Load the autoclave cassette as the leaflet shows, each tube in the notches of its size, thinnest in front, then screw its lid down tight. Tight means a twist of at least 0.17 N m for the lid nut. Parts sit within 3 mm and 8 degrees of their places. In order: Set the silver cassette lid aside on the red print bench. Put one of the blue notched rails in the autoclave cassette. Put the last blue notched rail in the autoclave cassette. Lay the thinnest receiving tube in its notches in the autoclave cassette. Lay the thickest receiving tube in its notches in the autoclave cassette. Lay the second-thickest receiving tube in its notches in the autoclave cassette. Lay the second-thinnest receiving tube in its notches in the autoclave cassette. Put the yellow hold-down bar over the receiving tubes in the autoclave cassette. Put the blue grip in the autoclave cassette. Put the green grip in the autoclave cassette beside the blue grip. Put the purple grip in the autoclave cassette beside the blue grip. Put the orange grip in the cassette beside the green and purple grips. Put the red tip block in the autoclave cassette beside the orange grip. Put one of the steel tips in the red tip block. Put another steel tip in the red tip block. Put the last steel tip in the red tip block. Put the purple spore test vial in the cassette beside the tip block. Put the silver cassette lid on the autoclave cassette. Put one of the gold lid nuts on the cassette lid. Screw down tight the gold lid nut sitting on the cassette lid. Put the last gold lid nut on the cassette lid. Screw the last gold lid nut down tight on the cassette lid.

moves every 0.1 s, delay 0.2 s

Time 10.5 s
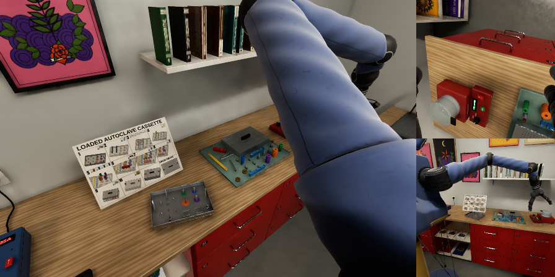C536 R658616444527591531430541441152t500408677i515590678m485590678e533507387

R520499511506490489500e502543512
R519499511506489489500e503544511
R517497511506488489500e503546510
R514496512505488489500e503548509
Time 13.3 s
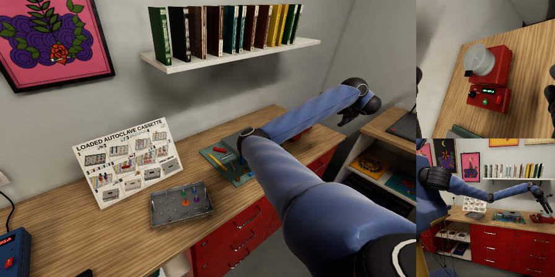C536 R662616475513550586557567452152t500408677i515590678m485590678e541608388

R495499499500497499500
hold
hold
hold
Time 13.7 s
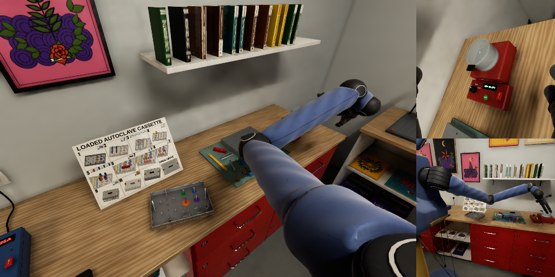C536 R660617476509550586561565456152t500408677i515590678m485590678e543612386

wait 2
R499497497
R499496496
R499496496
hold
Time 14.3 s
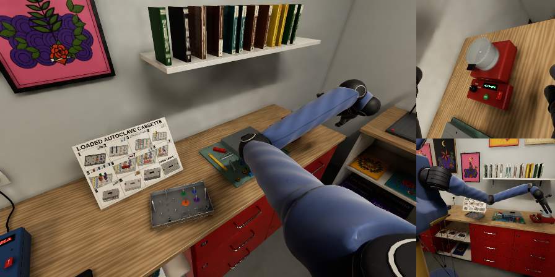C536 R660617476509550586561565456152t500408677i515590678m485590678e543612386

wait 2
R500496498
R503494498500500499500
R508491498500500497500e504495502
R513488499500499495500e507498502
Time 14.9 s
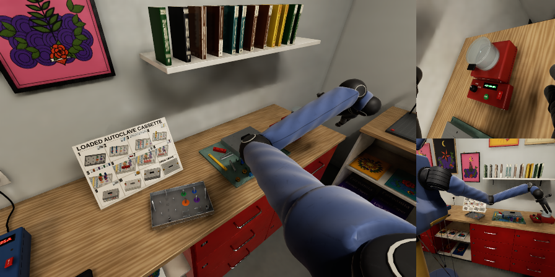C536 R660617476509550586561565456152t500408677i515590678m485590678e543613386

R517484499500499493500e512499500
R522479499499499490500e516500500
R525473500499499488500e517501500
R527469502499499487500e521501499
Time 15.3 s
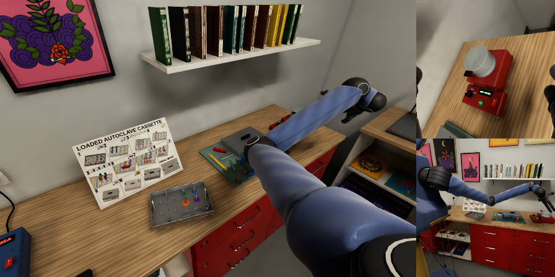C536 R666612476512550586567560456152t500408677i515590678m485590678e547615385

R527465503498498486500e524503499
R527462504498497484500e527502497
R525459505498496482500e527502496
R522457508497496481500e530503495
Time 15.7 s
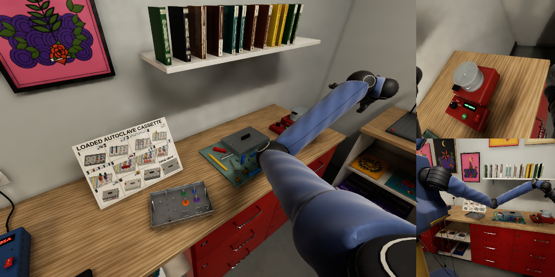C536 R677600479519550584578544456152t500408677i515590678m485590678e559619383

R517458510496495480500e530501495
R512459512496494479500e531502493
R507460514495493479500e533503491
R502465516493493478500e535503489
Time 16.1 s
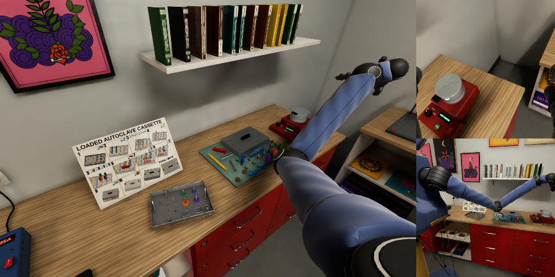C536 R686584483527550582590517460152t500408677i515590678m485590678e575623379

R497471518492492478500e535501488
R492479519492491479500e534501487
R488485519490491479500e535500485
R486494518489491480500e535498485
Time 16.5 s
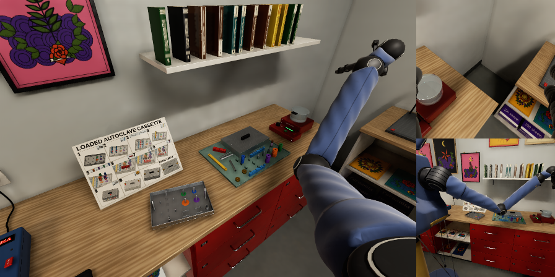C536 R686571491535551579594484469152t500408677i515590678m485590678e593625373

R485503517488491481500e534497484
R485512515487491482500e533496484
R486518512486491482500e532495484
R489524508486492484500e531494484
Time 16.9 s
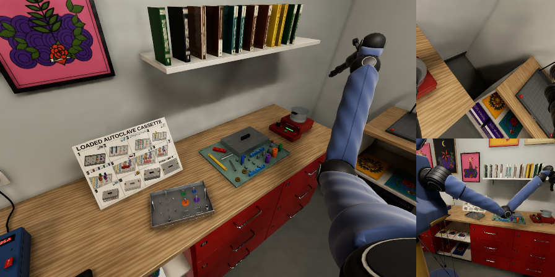C536 R681571499542553573587453485152t500408677i515590678m485590678e610625365

R492527504486492486500e529492485
R495530501486493487500e526491486
R497532498486494487500e524490487
R500532495486495489500e522489489
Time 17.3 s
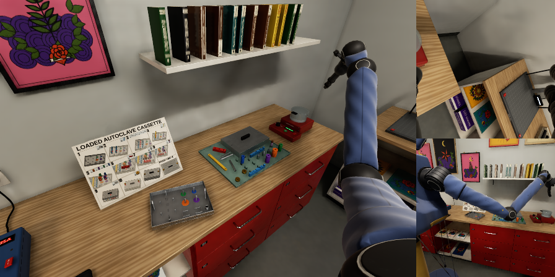C536 R677583503549557566573432505152t500408677i515590678m485590678e624622358

R503530492487496491500e519489491
R504527491488497492500e516490492
R504523491490497493500e514491493
R505519491491498494500e513491494
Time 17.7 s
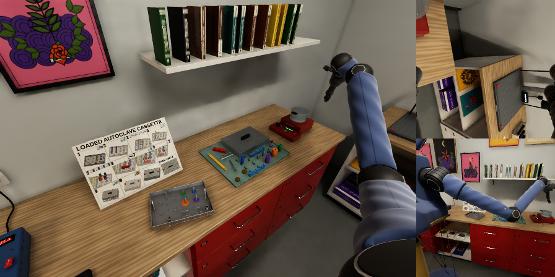C536 R677597501555561558560424523152t500408677i515590678m485590678e635618352

R505515492493499496500e509492497
R504510493495499497500e506493498
R501506495497499498500e503496499
Re501496501
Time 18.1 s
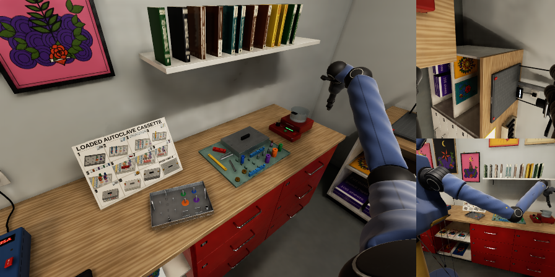C536 R680605498559562552553422533152t500408677i515590678m485590678e640616348

hold
hold
hold
hold
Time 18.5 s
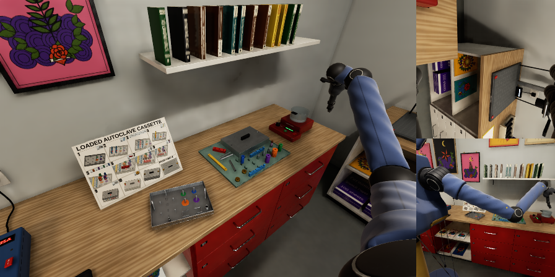C536 R680607498560562551552422535152t500408677i515590678m485590678e641615348

hold
R497497501500498500500
R494495505500496499500
R490493510500494498500
R486491514499491497500
R483489518499488496500
